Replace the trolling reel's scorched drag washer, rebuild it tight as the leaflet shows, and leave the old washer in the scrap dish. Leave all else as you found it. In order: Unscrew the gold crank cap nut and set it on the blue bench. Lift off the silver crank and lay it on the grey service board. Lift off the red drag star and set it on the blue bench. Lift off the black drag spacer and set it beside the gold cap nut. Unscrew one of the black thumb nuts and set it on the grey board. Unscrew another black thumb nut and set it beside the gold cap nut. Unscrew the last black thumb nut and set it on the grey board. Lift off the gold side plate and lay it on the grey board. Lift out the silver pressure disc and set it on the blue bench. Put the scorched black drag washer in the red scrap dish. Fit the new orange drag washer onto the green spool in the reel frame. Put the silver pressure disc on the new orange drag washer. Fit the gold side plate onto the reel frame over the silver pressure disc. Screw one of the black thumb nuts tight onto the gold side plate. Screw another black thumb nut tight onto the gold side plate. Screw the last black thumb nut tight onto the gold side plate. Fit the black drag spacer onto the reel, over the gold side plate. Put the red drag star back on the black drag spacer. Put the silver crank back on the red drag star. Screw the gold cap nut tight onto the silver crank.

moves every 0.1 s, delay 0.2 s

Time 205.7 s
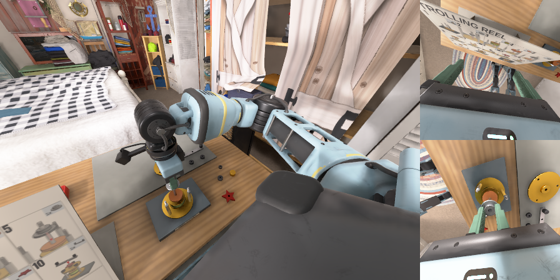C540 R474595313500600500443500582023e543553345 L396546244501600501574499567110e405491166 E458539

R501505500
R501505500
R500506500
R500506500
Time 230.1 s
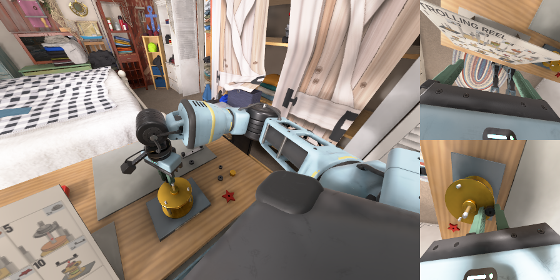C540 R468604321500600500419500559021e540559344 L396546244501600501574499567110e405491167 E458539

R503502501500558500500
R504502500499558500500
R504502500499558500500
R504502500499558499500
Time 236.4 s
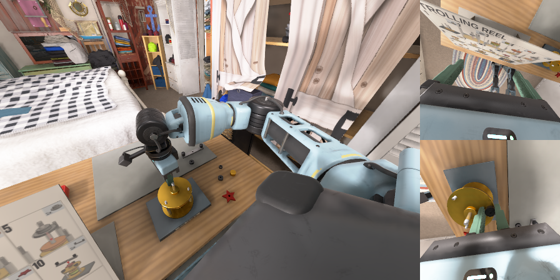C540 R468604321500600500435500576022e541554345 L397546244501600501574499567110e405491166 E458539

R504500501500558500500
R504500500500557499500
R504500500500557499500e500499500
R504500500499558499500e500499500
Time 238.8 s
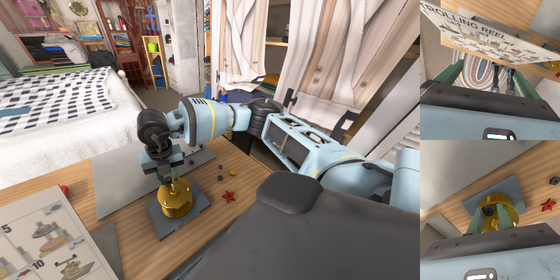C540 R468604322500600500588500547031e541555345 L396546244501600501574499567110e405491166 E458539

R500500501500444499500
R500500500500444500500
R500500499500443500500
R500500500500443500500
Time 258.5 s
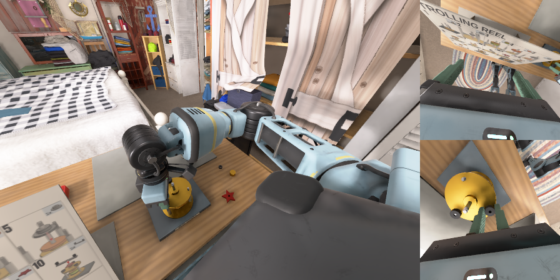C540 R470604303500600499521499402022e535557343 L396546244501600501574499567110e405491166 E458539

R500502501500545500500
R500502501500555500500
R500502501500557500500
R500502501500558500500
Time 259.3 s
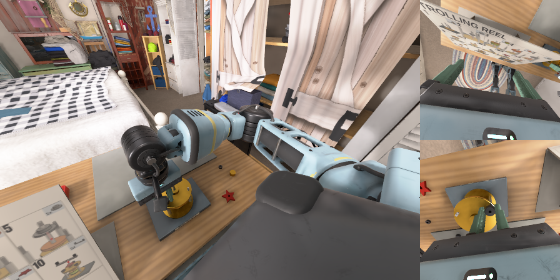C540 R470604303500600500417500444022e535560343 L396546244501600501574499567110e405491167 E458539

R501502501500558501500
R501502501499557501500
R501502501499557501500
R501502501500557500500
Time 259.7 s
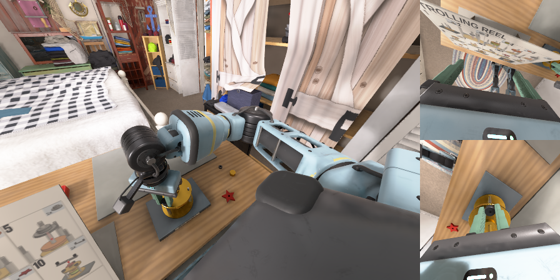C540 R470604303500600500401500516022e534561343 L396546244501600501574499567110e405491167 E458539

R501502501500558500500
R501502501500558500500e500502500
R501502501500558500500
R501502501499557500500
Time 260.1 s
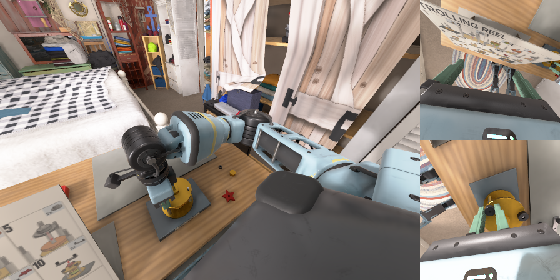C540 R470604303499600500456500590022e535563342 L396546244501600501574499567110e405491167 E458539

R501502501499557500500
R501502500499558500500
R501502500499558500500
R501502500499557500500
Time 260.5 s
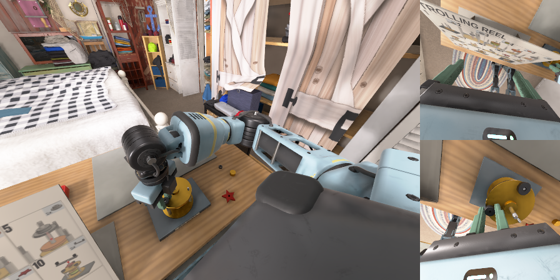C540 R470604303500600500539500592022e534565342 L396546244501600501574499567110e405491166 E458539

R501502500499558500500
R501502500499560500500e501504499
R501502500499560501500
R501502500499557501500
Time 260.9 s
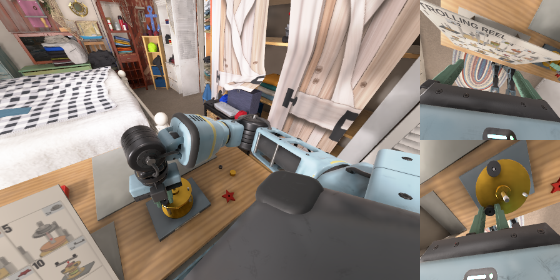C540 R470604303500600501595500530022e534567341 L396546244501600501574499567110e405491166 E458539

R501502500499536500500
hold
hold
R501502500500501500500
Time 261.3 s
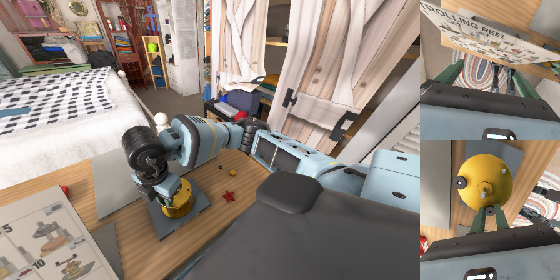C540 R470604303500600500591500457022e534569341 L396546244501600501574499567110e405491167 E458539

hold
hold
R500500500500500500500
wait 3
R500501500500477500515e503475507
R500501500500453500508e505458510
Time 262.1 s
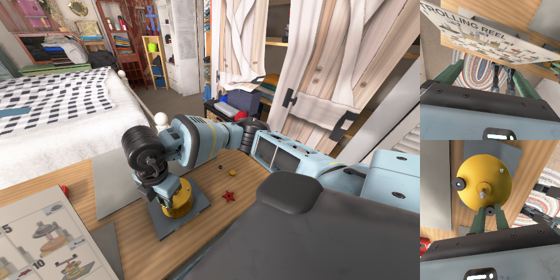C540 R470604303500600500590500456022e534569341 L396546244501600501574499567110e405491166 E458539

R500500501500444500500e504470506
R500500500500444500500
R500500500500444500500
R500499500501444500500
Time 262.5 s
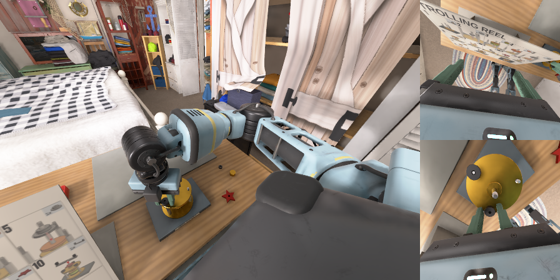C540 R470605303500600500599500510030e535558343 L396546244501600501574499567110e405491166 E458539

R500499500501443500500
R500500500500443500500e501495501
R500500500500443500500
R500500500500444500500
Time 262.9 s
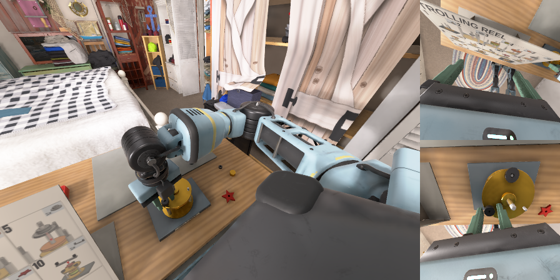C540 R470605303500600500567500575030e535557343 L396546244501600501574499567110e405491166 E458539

R500500500500444500500
R500500500500444500500
R500500500501443500500e500496500
R500500500501443500500
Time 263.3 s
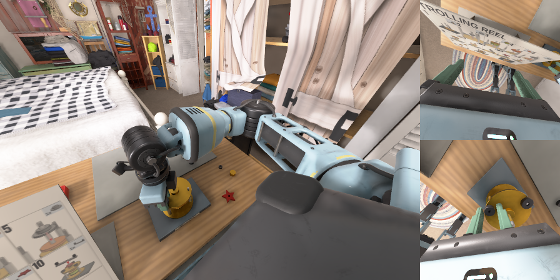C540 R470604303500600500487500599030e535556343 L396546244501600501574499567110e405491166 E458539

R500500500500444500500
R500500500500444500500
R500499500500444500500
R500500500501443500500e499495500
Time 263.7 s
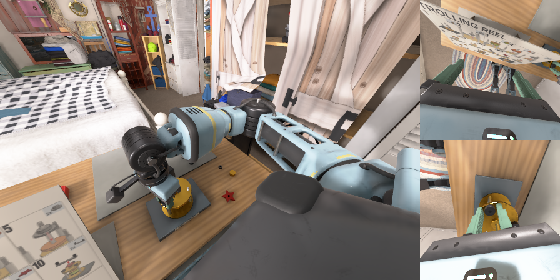C540 R470605303500600500411500546030e535555343 L396546244501600501574499567110e404491166 E458539

R500500500501443500500
R500500500501443499500
R500500501500444499500
R500500501500444500500
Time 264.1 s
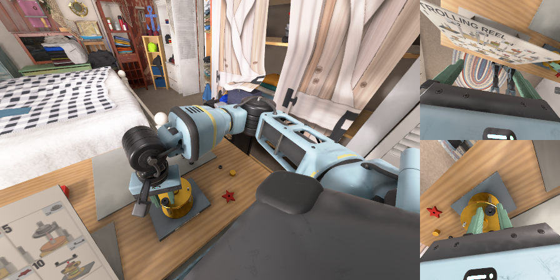C540 R470604303500600500407500463030e535553344 L396546244501600501574499567110e405491166 E458539

R500500500500446500500
R500500500501465500500
R500500500501487500487
hold
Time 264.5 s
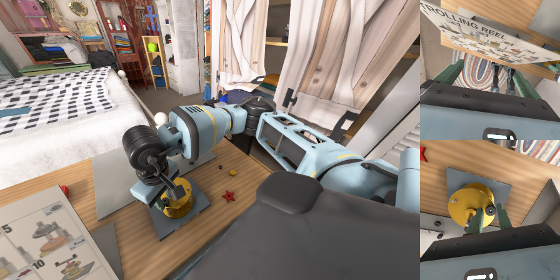C540 R470604303500600500466500406030e535554344 L396546244501600501574499567110e405491166 E458539

hold
R500500501500501500492
R500500501500503500500
R500500501500522500500e500497500
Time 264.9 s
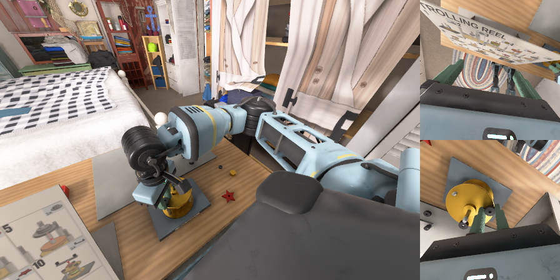C540 R470604303500600500477500403022e535554344 L396546244501600501574499567110e405491166 E458539

R500500501499544500500
R500500501499554500500
R500500501499557500500
R500500501499558501500
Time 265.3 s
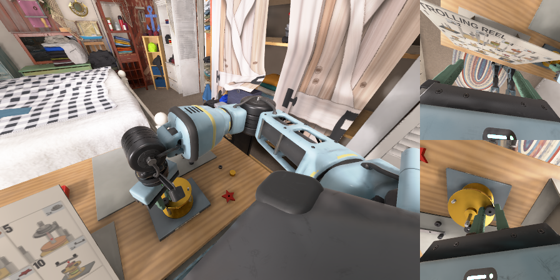C540 R470605303500600500447500415022e535553344 L396546244501600501574499567110e405491167 E458539

R500500501500558501500e502499501
R500500501500557501500
R500500501500557501500
R500500501500558501500
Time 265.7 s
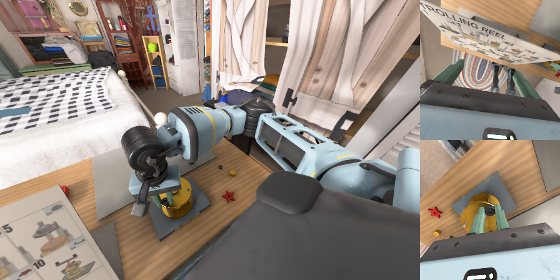C540 R470605303500600500401500484022e535554343 L396546244501600501574499567110e405491166 E458539

R500500501500557501500
R500500501499557501500e501500500
R500500501499558501500
R501500501500557500500
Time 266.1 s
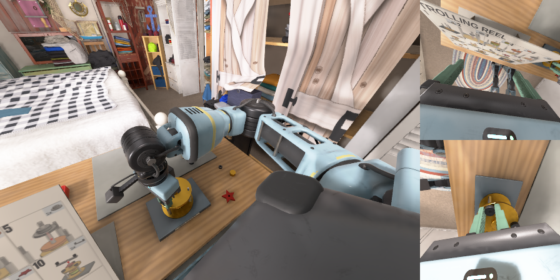C540 R470604303500600500417500556022e535555343 L396546244501600501574499567110e405491166 E458539

R501500501500557500500
R501500501500558500500
R501500501499558500500e501501500
R500500501499557500500
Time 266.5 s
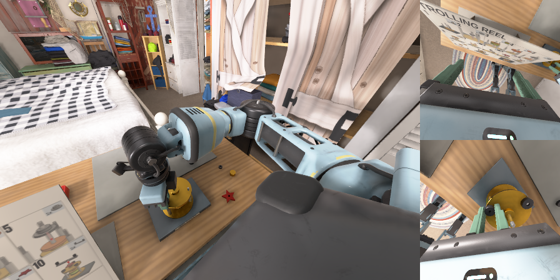C540 R470605303500600500498500600022e535556343 L396546244501600501574499567110e405491166 E458539

R500500501499557500500
R500500501499557500500
R501500501500557500500e500500500
R501500501500557501500
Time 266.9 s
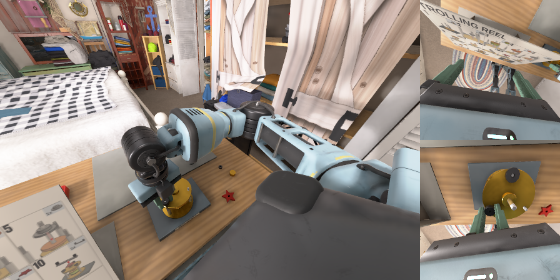C540 R470605303500600500574500567022e535557343 L396546244501600501574499567110e405491167 E458539

R500500501500557501500
R500500501500556500500
R500500501500538500500
R500500501500516500500
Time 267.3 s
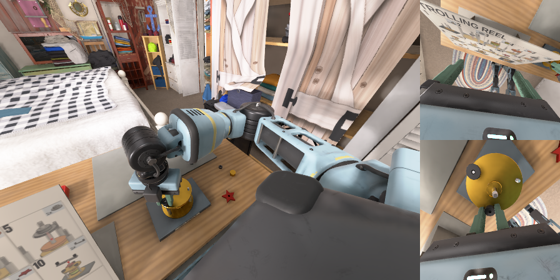C540 R470605303500600500600500499022e535558343 L396546244501600501574499567110e405491167 E458539

hold
hold
R500500501500476500515
R500500500500452500508e501495501
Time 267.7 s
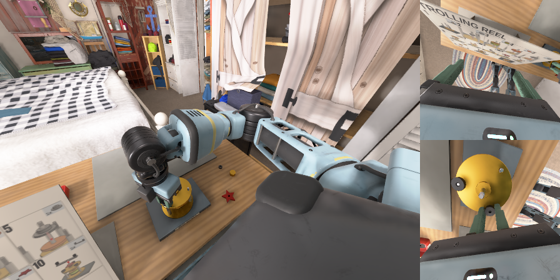C540 R470605303500600500590500455022e535559343 L396546244501600501574499567110e405491166 E458539

R500500500500444500500
R500500500500444500500
R500500500500444500500
R500500500501444500500
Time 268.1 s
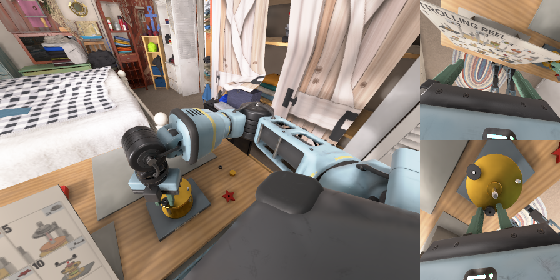C540 R470605303500600500599500510030e535557343 L396546244501600501574499567110e405491166 E458539

R500500500501443500500e499495500
R500499500500443500500
R500500500500444500500
R500501500501444500500
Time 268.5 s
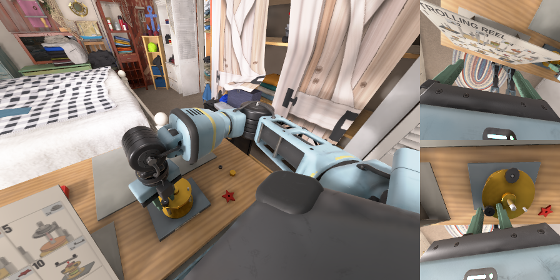C540 R470605303500600500558500582030e535556343 L396546244501600501574499567110e405491166 E458539

R500500500501443500500
R500499500500443500500e500495500
R500500500500444500500
R500500500500444500500
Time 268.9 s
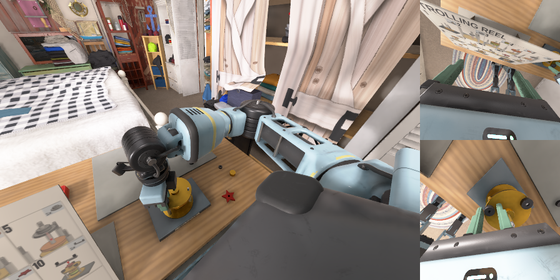C540 R470605303500600500476500597030e535556343 L396546244501600501574499567110e405491166 E458539

R500500500501444500500
R500500500501444500500
R500500500501443499500
R500500500500443499500e499496500
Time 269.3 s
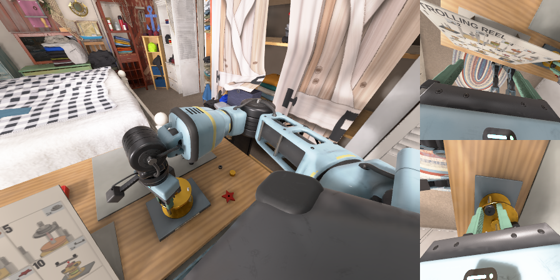C540 R470605303500600500411500546030e535555343 L396546244501600501574499567110e404491166 E458539

R500500500500443500500
R500500500500444500500
R500500500501444500500
R500500500501444500500
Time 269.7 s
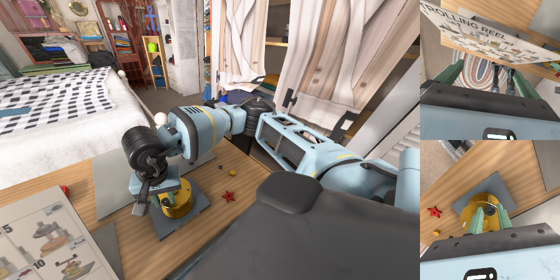C540 R470605303500600500407500463030e535554344 L396546244501600501574499567110e404491166 E458539

R500500500500446500500e500496500
R500500500500465499500
R500500500500486500487
hold
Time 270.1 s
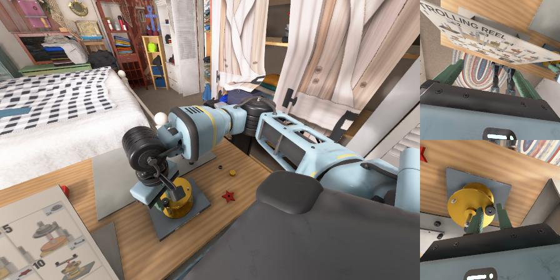C540 R470605303500600500465500406030e535553344 L396546244501600501574499567110e404491166 E458539

hold
hold
R500500501501503500500
R500500501500522500492
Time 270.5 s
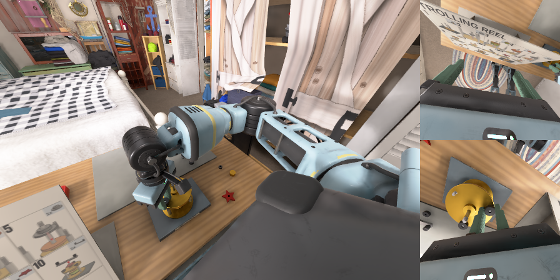C540 R470605303500600499477499403022e535553344 L396546244501600501574499567110e404491166 E458539

R500500501500544500500
R500500500500554500500
R500500500499557500500
R500500500499557500500e500499500
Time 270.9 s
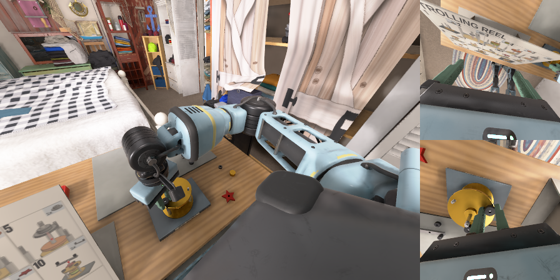C540 R470605303500600500456500410022e535553344 L396546244501600501574499567110e404491167 E458539

R500500500499556501500
R500500500500556501500
R500500500500556501500
R500500500499557501500
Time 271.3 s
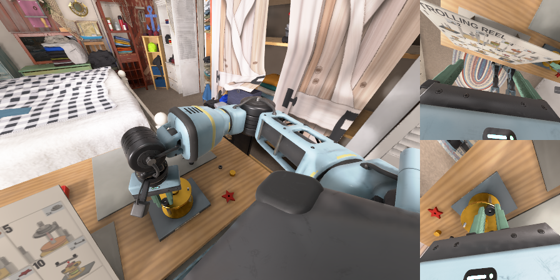C540 R470605303500600500401500485022e535554343 L396546244501600501574499567110e404491166 E458539

R500500500499557501500e501500500
R500500500500556501500
R500500500500557500500
R500500500500557500500
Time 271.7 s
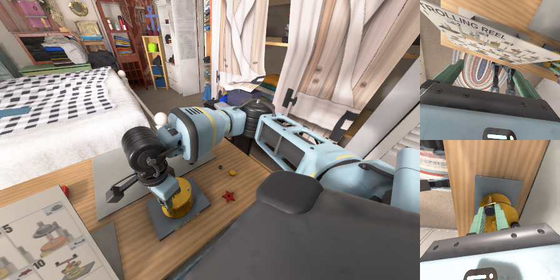C540 R470605303500600500417500556022e535555343 L396546244501600501574499567110e404491166 E458539

R500500500500556501500
R500500500500556501500e500501500
R500500501499557500500
R500500501499556500500
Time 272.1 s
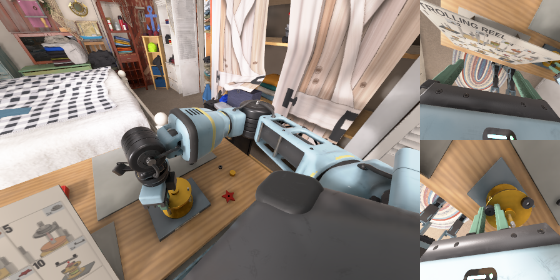C540 R470605303500600500499500600022e535556343 L396546244501600501574499567110e404491166 E458539

R500500501499557501500
R500500500500557501500e501501500
R500500500500557500500
R500500501499556500500
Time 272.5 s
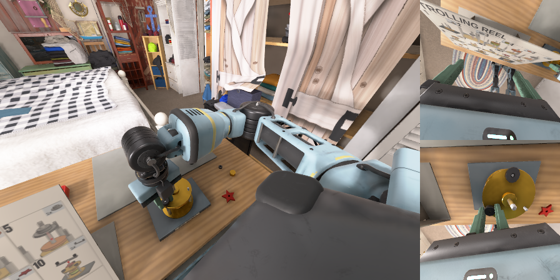C540 R470605303500600500575500567022e535557343 L396546244501600501574499567110e405491166 E458539

R500500501499556501500
R500500501500555501500e500501500
R500500501500537500500
R500500501500515500500
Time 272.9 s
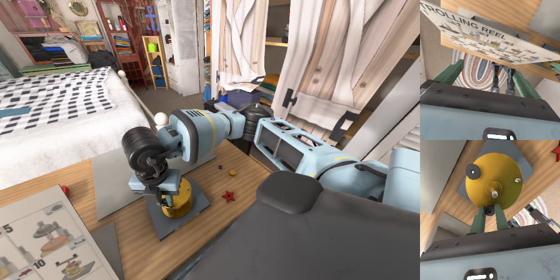C540 R470605303500600500599500488022e535559343 L396546244501600501574499567110e404491167 E458539

hold
hold
R500500501500476500514
R500500501500452500509
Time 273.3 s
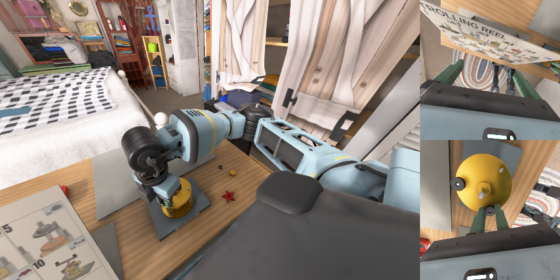C540 R470605303500600500590500455022e535558343 L396546244501600501574499567110e405491166 E458539

R500500500501444500500
R500500499501443500500
R500500499500442500500e501494501
R500500500500443500500
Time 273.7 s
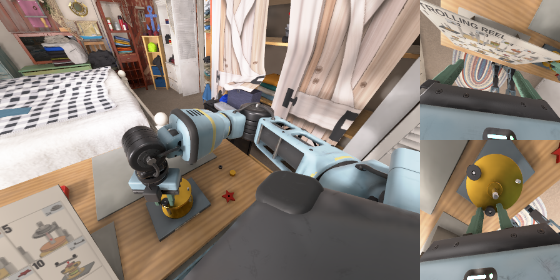C540 R470605303500600500600500510031e535558343 L396546244501600501574499567110e405491166 E458539

R500500501500443500500
R500500500501443500500
R500500500501443500500
R500500500500443500500
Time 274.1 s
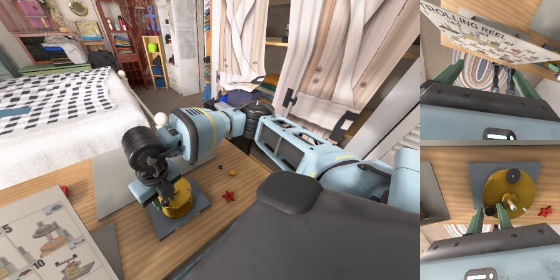C540 R470605303500600500557500582031e535556343 L396546244501600501574499567110e404491166 E458539

R500500500500444500500e502497501
R500500500500443500500
R500500500501443500500
R500500500501443500500
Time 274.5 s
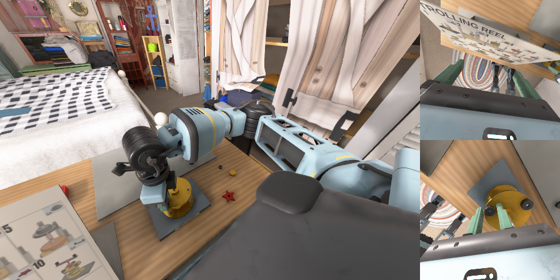C540 R470605303500600500475500597031e535556343 L396546244501600501574499567110e405491166 E458539

R500500500500443500500e500495500
R500500500500443500500
R500500500501444500500
R500500500501443499500
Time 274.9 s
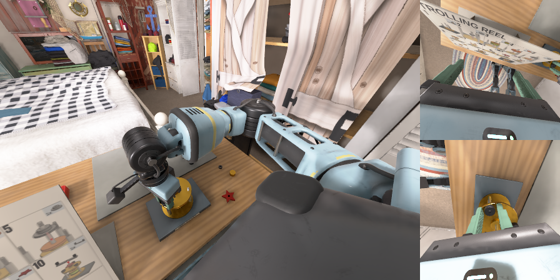C540 R470605303500600500410500543031e535555343 L396546244501600501574499567110e404491166 E458539

R500500500501443499500
R500500500500443500500
R500500500500443500500
R500500500500447500500e499496500
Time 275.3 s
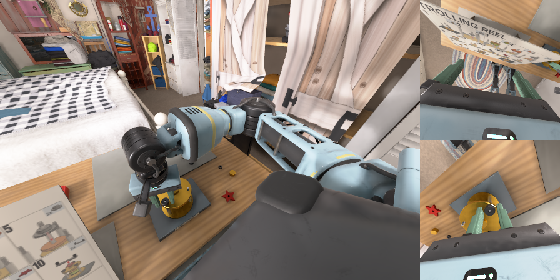C540 R470605303500600500408500460031e535554343 L396546244501600501574499567110e404491166 E458539

R500500500500467500500
R500499500500488500477
R500499500
hold
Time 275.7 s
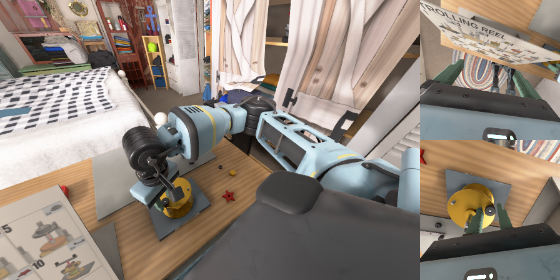C540 R470605303500600500454500411031e535553344 L396546244501600501574499567110e404491166 E458539

hold
R500500500501505500500
R500500500500524500500
R500500500500545500500
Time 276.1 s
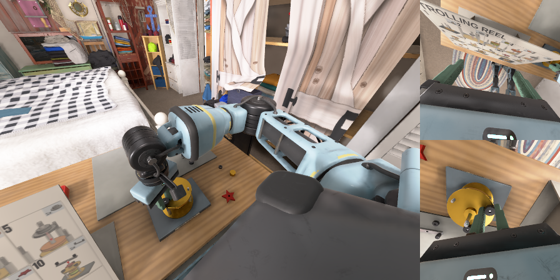C540 R470605303500600499458499409021e535553344 L396546244501600501574499567110e405491166 E458539

R500500500500555500500
R500500500499557500500
R500500500499557500500e500499500
R500500500499557500500
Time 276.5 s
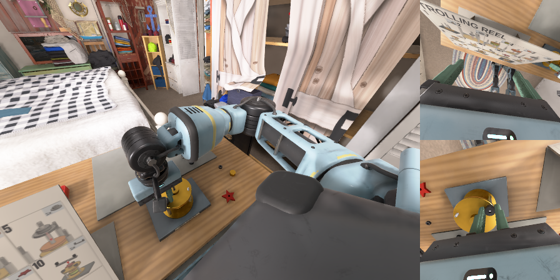C540 R470605303500600500416500446021e535554343 L396546244501600501574499567110e405491166 E458539

R500500500499557501500
R500500500499557501500
R500500500500557501500
R500500500500557501500
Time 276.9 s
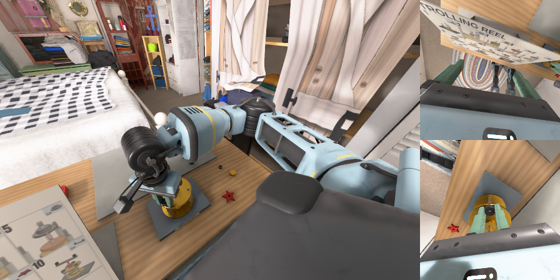C540 R470605303500600500404500529021e535554343 L396546244501600501574499567110e405491166 E458539

R500500500500557501500e501500500
R500500500500557501500
R500500500500557501500
R500500500500557501500
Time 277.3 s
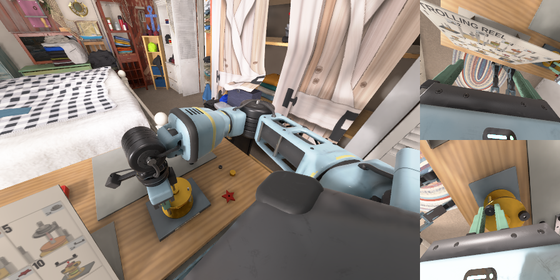C540 R470605303500600500450500586021e535555343 L396546244501600501574499567110e405491166 E458539

R500500500499557500500e500501500
R500500501499557500500
R500500501499557501500
R500500501499557501500
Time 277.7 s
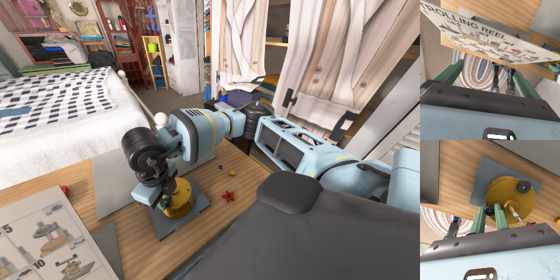C540 R470605303500600500543500590021e535557343 L396546244501600501574499567110e404491166 E458539

R500500501499557501500
R500500501499558501500e501501500
R500500501500558500500
R500500500500554500500
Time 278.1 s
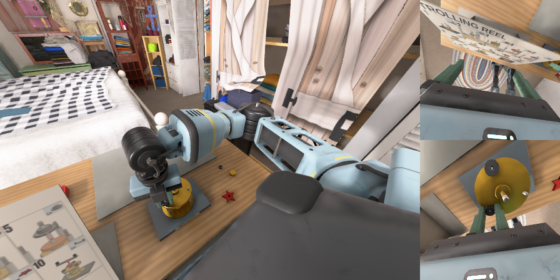C540 R470605303500600500596500527021e535558343 L396546244501600501574499567110e405491166 E458539

R500500500500534500500
R500500500500513500500
hold
hold
